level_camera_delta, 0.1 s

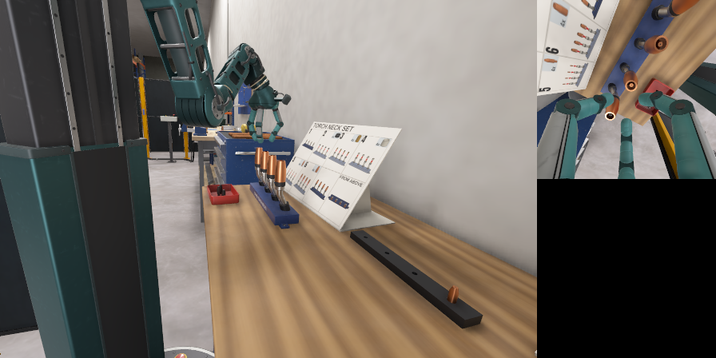R -16 73 800, 0 100 0, -95 1 -32, 43, tips 0 -30 152, 25 15 152, -25 15 152. Base. Camera 283, 1 26 97, 100 -4 0

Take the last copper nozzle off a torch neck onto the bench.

R489493534499499500501t500500499i500501500m499500500
